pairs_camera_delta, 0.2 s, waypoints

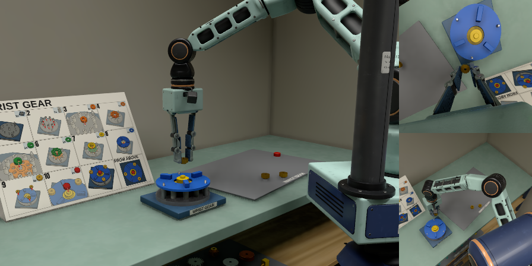R -45 59 1126, 0 98 19, -83 11 -55, 25. Base. Camera 386, 0 -98 -19

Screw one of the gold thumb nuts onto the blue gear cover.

position x=-8 y=+5 z=-19 rotation rx=-0.3 ry=-6.0 rz=-1.1 grip=-3 | base forward=-1 left=+0 turn_left=+0.0
